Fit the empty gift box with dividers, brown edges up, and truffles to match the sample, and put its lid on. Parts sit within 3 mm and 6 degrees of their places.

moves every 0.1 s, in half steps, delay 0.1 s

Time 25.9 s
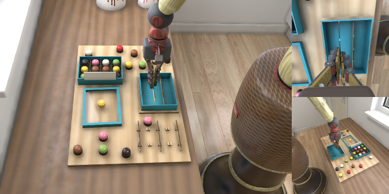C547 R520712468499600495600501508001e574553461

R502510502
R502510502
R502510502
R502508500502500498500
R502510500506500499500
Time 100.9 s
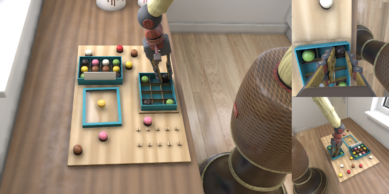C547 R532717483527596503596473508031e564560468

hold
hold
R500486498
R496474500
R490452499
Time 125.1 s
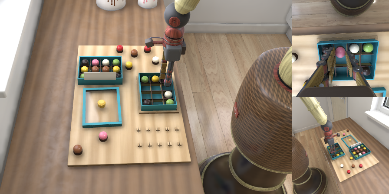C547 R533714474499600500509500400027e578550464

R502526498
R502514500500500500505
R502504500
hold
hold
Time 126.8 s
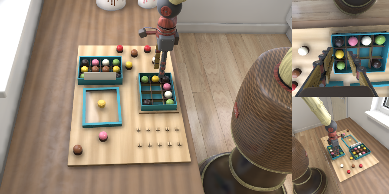C547 R524710488500600500509500400038e577551471

R451496592
R451496590
R451498590
R450500590
R452510584
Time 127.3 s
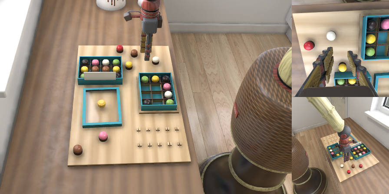C547 R509710514500600499509499400038e571559483

R457520574
R471522554
R483516535
R493506513
hold
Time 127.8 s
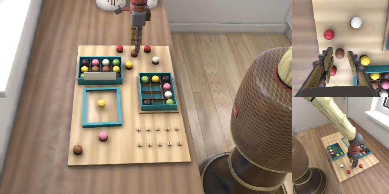C547 R503715525500600500509500400038e566568490

hold
R502496498
hold
hold
hold
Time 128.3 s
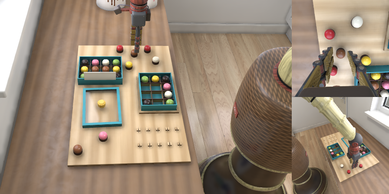C547 R503715525500600500509500400038e566568490

R502496496
hold
hold
hold
R500502498
R500508498
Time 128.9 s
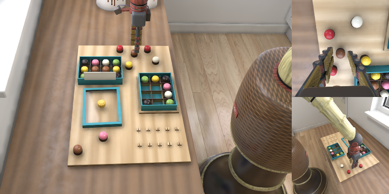C547 R503715525499600500509500400038e566568490

R502516498
R502520498
R502518496
R502512496
R502504498500500502500
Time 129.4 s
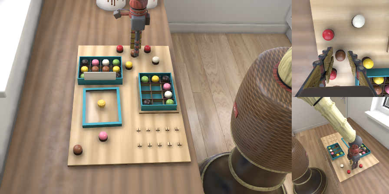C547 R503720524500600500509500400038e564571491

hold
hold
R502496498500500500487
hold
R500496498
hold
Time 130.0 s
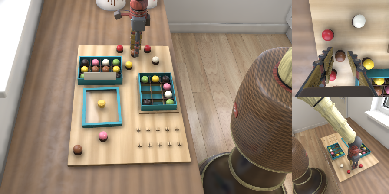C547 R503721524499600500509500400035e564572491

hold
hold
hold
hold
R505486492
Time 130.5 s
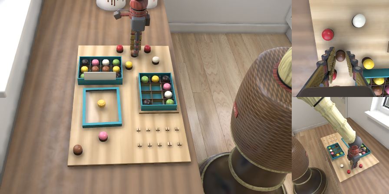C547 R503721524499600500509500400026e564572491

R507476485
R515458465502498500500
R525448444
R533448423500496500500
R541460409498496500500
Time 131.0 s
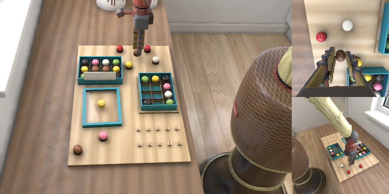C547 R507711514499600501510501401026e569561484

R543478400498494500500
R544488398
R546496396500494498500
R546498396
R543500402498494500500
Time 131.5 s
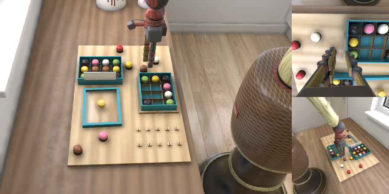C547 R519709489499600501515501401025e575552470

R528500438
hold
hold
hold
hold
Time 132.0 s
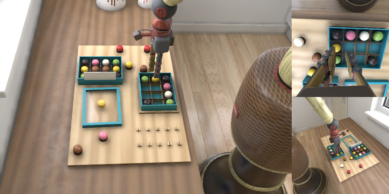C547 R522709481499600500516500401025e577551466

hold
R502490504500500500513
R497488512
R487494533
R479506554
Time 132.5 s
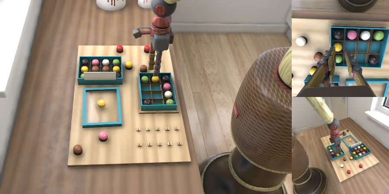C547 R521708485499600500516500401030e577551468

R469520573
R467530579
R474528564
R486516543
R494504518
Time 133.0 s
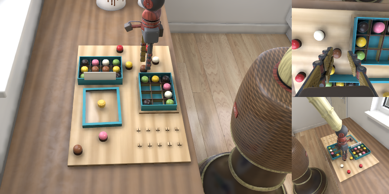C547 R514715500499600499516499401038e570559478

hold
hold
R502496498502500500500
hold
hold
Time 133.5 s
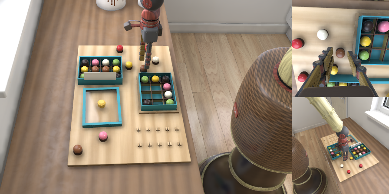C547 R513715501499600500516500401038e570559478

R502504498
R502510498
R502518498
R500520500
R500520498
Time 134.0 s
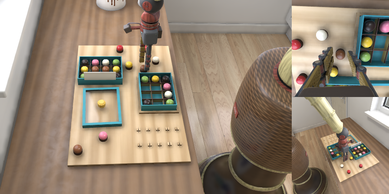C547 R513719501499600500516500401038e568562478

R502514498
R502504498
hold
R502496500500500500487
hold
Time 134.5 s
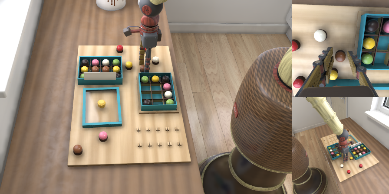C547 R513721501499600500516500401038e567563479

hold
hold
hold
hold
hold
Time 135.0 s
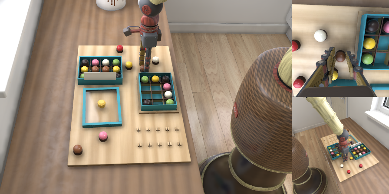C547 R513721501499600500516500401027e567564479

hold
R503484494
R505470486
R513446473
R522430456
R530432435
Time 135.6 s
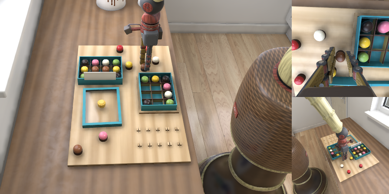C547 R516712496499600500516500401026e573556475

R536450419500498500500
R540486411
R536512415
R530526435
R520520458
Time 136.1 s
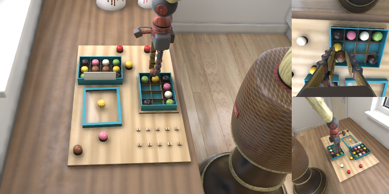C547 R524708477499600501517501401026e578550463

R512510481
hold
hold
hold
hold
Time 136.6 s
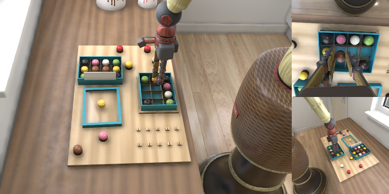C547 R526711474499600500517500401026e577550462

hold
R500506500
R500518500
R502530500
R502532500
R502526500
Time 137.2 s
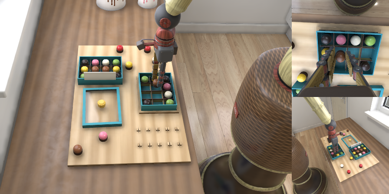C547 R526716474499600500517500401026e574554463

R502516500500500500505
hold
hold
hold
hold
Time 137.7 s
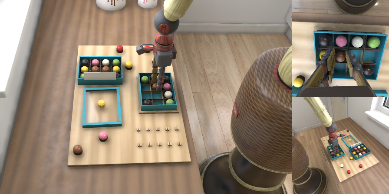C547 R526719474499600500517500401032e572556464

hold
R500492500500498500481
R502486498500494500500
R502482496500486500500
R502482496500476498500
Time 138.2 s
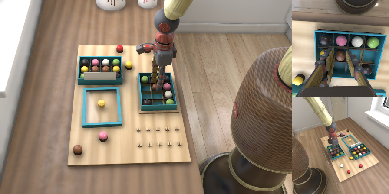C547 R526717473500600500524500403029e573554463

R501486494500466496500
R501490494500462496500
R501492494498460496500
R501492494498460496500
R503492494498460496500
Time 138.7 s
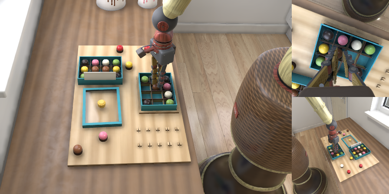C547 R525715472503600501555499416013e573554462

R503492492498460496500
R503492492498460496500
R503492492498460496500
R501492494496460496500
R501492494496460496500
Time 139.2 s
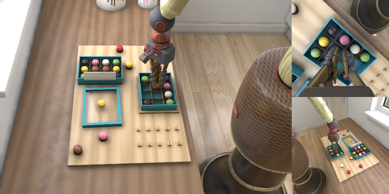C547 R526714470506600501578495438013e573553460

R501492494496460496500
R503492494496460496500
R503492494496460496500
R501494494496460496500
R501496492496460496500
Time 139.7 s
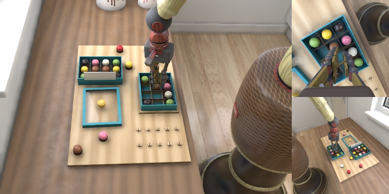C547 R526712468510599501595491470013e572553459

R503498492494460495500
R503498492494460495500
R503498494494460495500
R503498494494460495500
R501498494494460495500
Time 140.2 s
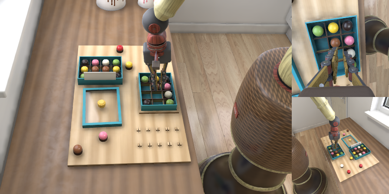C547 R526713466514599501599486509013e570554458

R501496494494460495500
R501496494494460495500
R503496494492460495500
R501498494492460495500
R501498494492462495500
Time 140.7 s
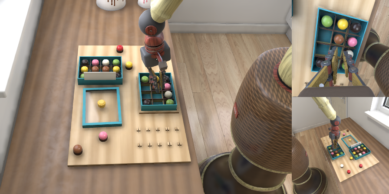C547 R525713464518598502588483544013e569555457

R501498492492462495500
R503500492492460495500
R503502494492460495500
R503504494492460495500
R501504494490462495500
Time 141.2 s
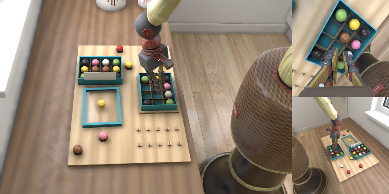C547 R525714462522598503567483573013e567557455

R501504494490462495500
R501502494490462497500
R503502492490460497500
R503502492490460495500
R503504494490460495500
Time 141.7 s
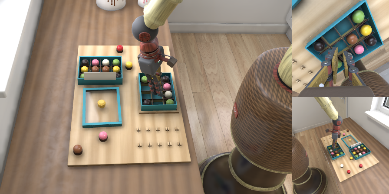C547 R525715460525597503537488592013e564559454

R501504494490462495500
R501502494488462495500
R501502494488462495500
R503504494488462495500
R503502494488464497500
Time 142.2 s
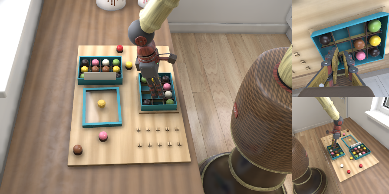C547 R525717459529596503507495600013e562561453

R500500496490472497500
R500500498494482497500
R502500498498490498500
hold
hold
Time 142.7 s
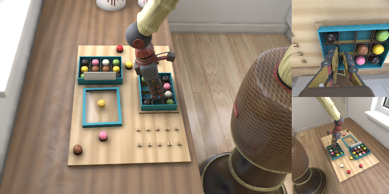C547 R525717458530595503491499600013e561563452

hold
hold
hold
R502496504
hold
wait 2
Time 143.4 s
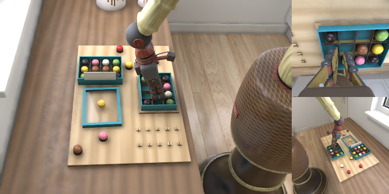C547 R525717458530595503491499600013e561562453

R502502500
R502506500
R504512500
R502514500
R502512498
R502508498
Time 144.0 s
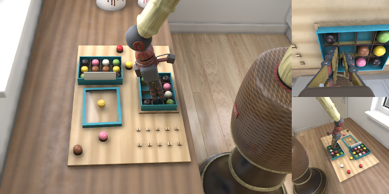C547 R525720458530595503491499600012e559565453

hold
hold
R502498502498500502488
hold
hold
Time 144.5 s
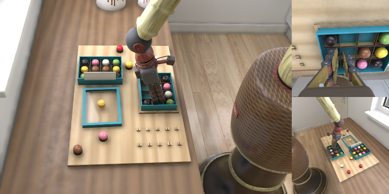C547 R525721458530595503491500600012e559565453

hold
hold
hold
hold
hold
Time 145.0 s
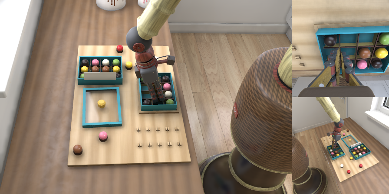C547 R525721458530595503491500600001e559565453

hold
hold
hold
R502498500500500500510
R502498500500500500503
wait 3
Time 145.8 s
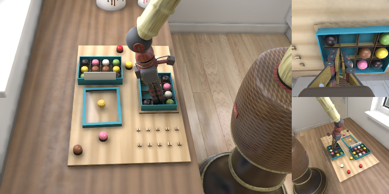C547 R525721458530595503491500600008e559565453

hold
hold
R498486502
R494474501500500500530
R489454507
R489442515500500502500
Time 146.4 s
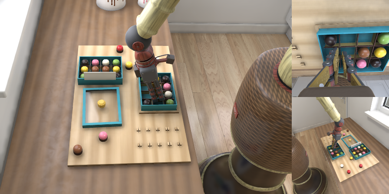C547 R524718458530595503491500600008e561563453

R490448539499500508500
R498466566499500510500
R505484593499500514500
R510494607501500516500
R516500614500500518500
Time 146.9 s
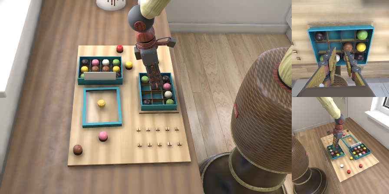C547 R523709473522598502491500600031e568556463

R514498614500500518500
R512500612500500518500
R512504610500500518500
R511512603501500516500
R511520593501500514500
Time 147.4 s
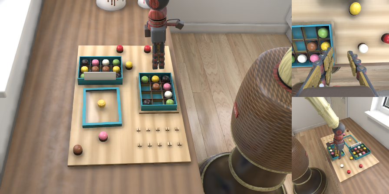C547 R525711504505600500491500600038e575555479

R510522569501500510500
R506518545501500508500
R502508520
hold
hold
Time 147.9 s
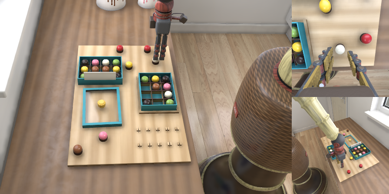C547 R526715515499600500491500600038e576558486

hold
hold
hold
R500498496
R501496494
hold
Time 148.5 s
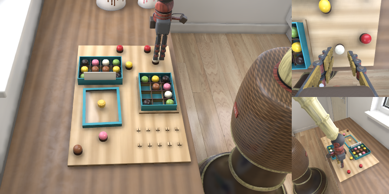C547 R526715515499600500491500600038e576558486

hold
hold
R502502498
R502510498
R502518498
R502520498
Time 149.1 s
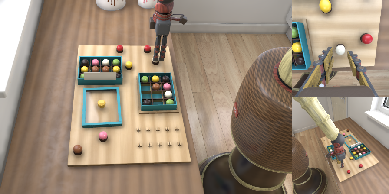C547 R526717515499600500491500600038e575559487

R502518498
R502512498
R502504498
hold
R502496498500500502487
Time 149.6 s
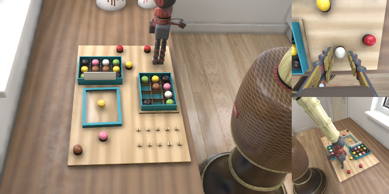C547 R526721515499600500491500600038e574562487

hold
hold
hold
hold
hold
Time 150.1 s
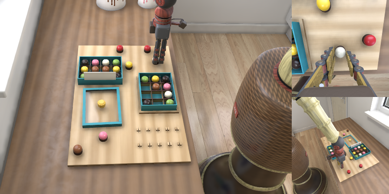C547 R526721515499600500491500600027e574562488

hold
hold
R501488494
R499476486
R493460465
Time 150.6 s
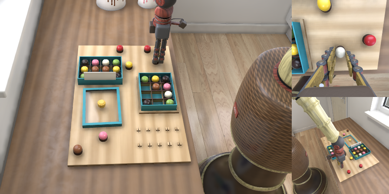C547 R525719514498600500491500600026e575560486

R487450443
R479448422
R476458409500500498500
R473474401
R471488397
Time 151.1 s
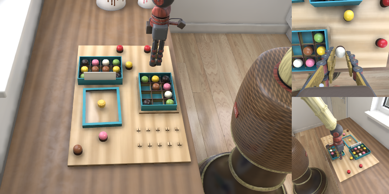C547 R520709492499600501491499600026e576553473

R473500397
R477504405
R482506430
R488506455
R496504480
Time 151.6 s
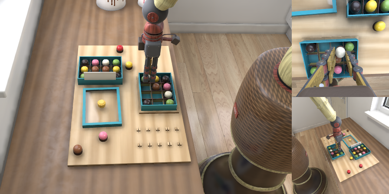C547 R515710473499600501491499600026e573553462

R501502494
hold
hold
hold
hold
hold
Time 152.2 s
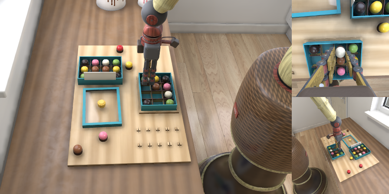C547 R515711473499600500491500600026e572554462

R502496502
hold
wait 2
R504506500
R504516498
R504528498
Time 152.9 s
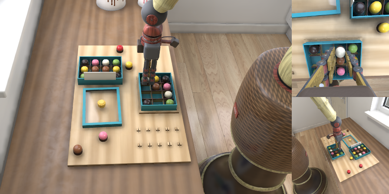C547 R515712473499600500491500600026e571555462

R502530500
R502524500
R502512500500500502505
R500502500
hold
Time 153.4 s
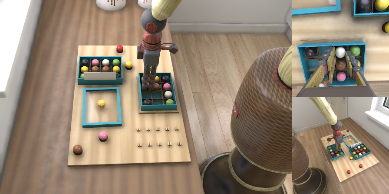C547 R515718473499600500491500600027e568558463

hold
hold
hold
hold
hold
R502486500
